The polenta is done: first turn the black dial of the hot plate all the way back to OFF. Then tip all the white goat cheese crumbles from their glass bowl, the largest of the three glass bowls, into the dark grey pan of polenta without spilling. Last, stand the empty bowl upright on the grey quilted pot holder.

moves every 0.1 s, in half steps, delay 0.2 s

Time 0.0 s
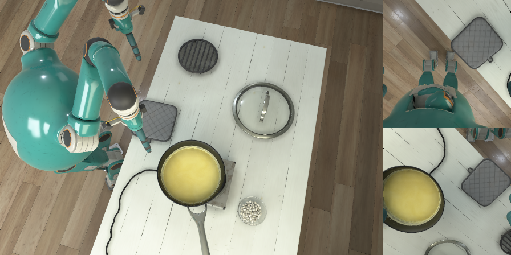C569 R457737340500600500450500587126t500425646i512574647m488574647e426715397 L444738424500600500550500413126t500575645i512426647m488426647e396715469

hold
Le493492498
Le480480494
Le474474489
Le472472488
Le472472485
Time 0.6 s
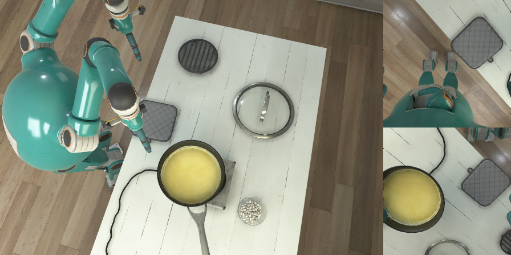C569 R457737340500600500450500587126t500425646i512574647m488574647e426715397 L444738424500600500550500413126t500575645i512426647m488426647e393712467

Le472474482
Le474476481
Le474476478
L507514490494492500500
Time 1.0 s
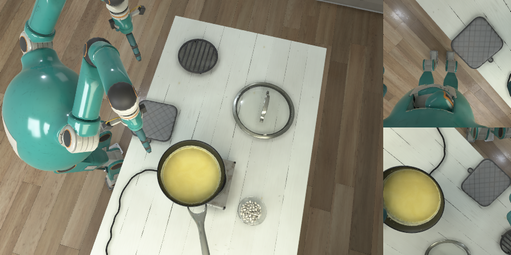C569 R457737340500600500450500587126t500425646i512574647m488574647e426715397 L444738424500600500550500413126t500575645i512426647m488426647e387706464

L519540477487480501500e521518514
L530558467481472504500e534530523
L531564460481470504500e537534523
L526564454480470502500e533532521
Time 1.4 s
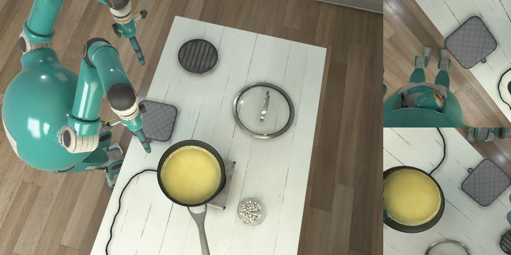C569 R457737340500600500450500587126t500425646i512574647m488574647e426715397 L448746419499600492561494421126t500575645i512426647m488426647e389708465

L523564451480470502500e525526518
L523566454479470503500e518520513
L522568456479470503500e515518513
L519572458480470502500
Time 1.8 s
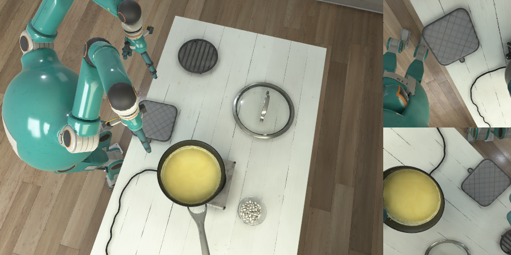C569 R457736340500600500450500587126t500425646i512574647m488574647e426715397 L453760408501597477577485438126t500575645i512426647m488426647e395714468

L517568457480470502500
L515566454480470502500
L515566448480470502500
L512566445480470502500
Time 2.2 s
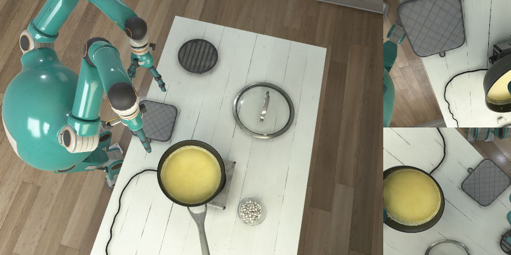C569 R457737340500600500450500587126t500425646i512574647m488574647e426715397 L457775398505593464589479460126t500575645i512426647m488426647e399719470

L509566445480470502500
L509566445480468502500
L509568442480468502500e517510474
L511564444480470502500e517508465
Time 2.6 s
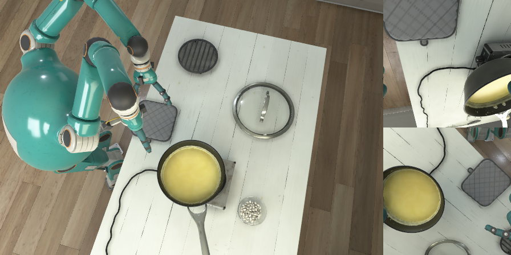C569 R457737340500600500450500587126t500425646i512574647m488574647e426715397 L460790386513587453596477486126t500575645i512426647m488426647e403722468

L509560445480470502500e517508460
L511556447480470502500e516506455
L509556448480470502500e515506448
L509550445480470502500e511504438
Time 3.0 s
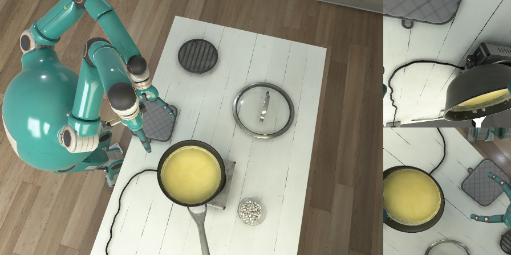C569 R457737340500600500450500587126t500425646i512574647m488574647e426715397 L462803374523580444597479511126t500575645i512426647m488426647e407724459

L509550442480470502500
L512546442480470502500
L512542445480470502500
L512540445480468502500
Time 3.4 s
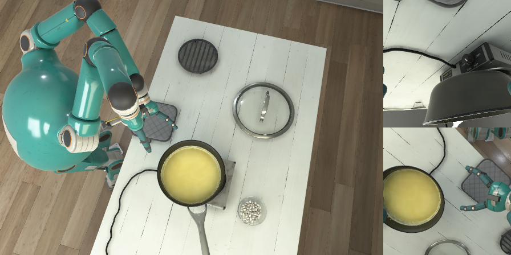C569 R457737340500600500450500587126t500425646i512574647m488574647e426715397 L465814361535572440592485536126t500575645i512426647m488426647e409726444

L511538444480468502500
L509532445480470502500
L509526451480470502500
L510520452480470502500e490526433
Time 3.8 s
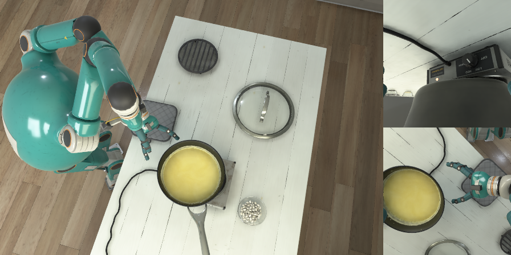C569 R457737340500600500450500587126t500425646i512574647m488574647e426715397 L468822349548563439581494558126t500575645i512426647m488426647e409730425

L512518451480470502500e492530442
L508514465487478501500e495524459
L503506486494490500500
hold
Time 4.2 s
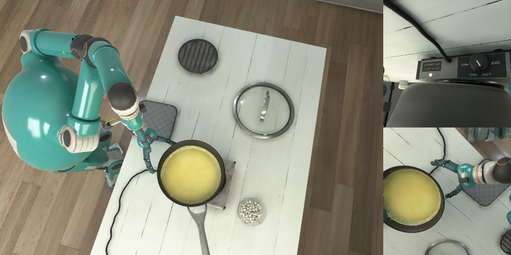C569 R457736340500600500450500587126t500425646i512574647m488574647e426715397 L471826339559556443568504574126t500575645i512426647m488426647e407736413

hold
L503502497
L519518491e515528502
L533534483e528552507
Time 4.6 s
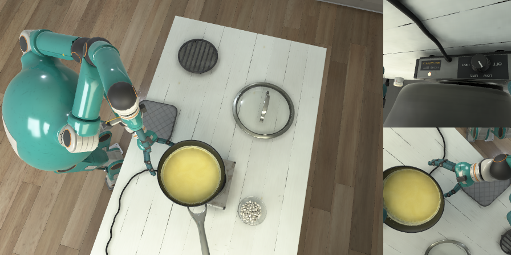C569 R457737340500600500450500587126t500425646i512574647m488574647e426715397 L471826339560556443567504574126t500575645i512426647m488426647e407737412

L535536476e527560500
L527528470e515550489
L517520474e508538488
L511514482e506528492
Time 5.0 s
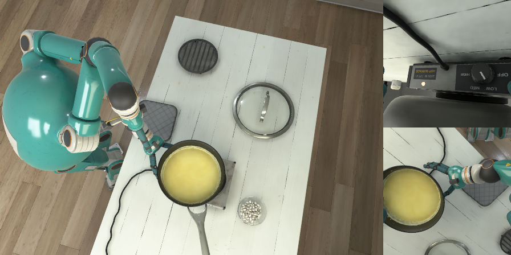C569 R457737340500600500450500587126t500425646i512574647m488574647e426715397 L478833334560556443567504574126t500575645i512426647m488426647e412748412

Le502512493
L501502499
hold
hold
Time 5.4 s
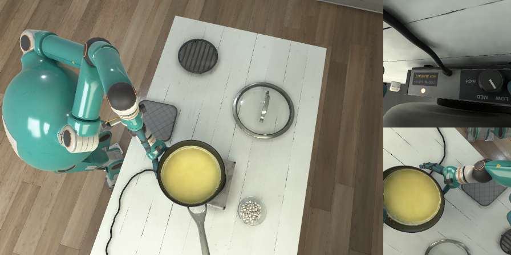C569 R457737340500600500450500587126t500425646i512574647m488574647e426715397 L479835332560556443567504574126t500575645i512426647m488426647e413751411

Lt500504498
hold
Lt500504497
Lt500504498
Lt500502499
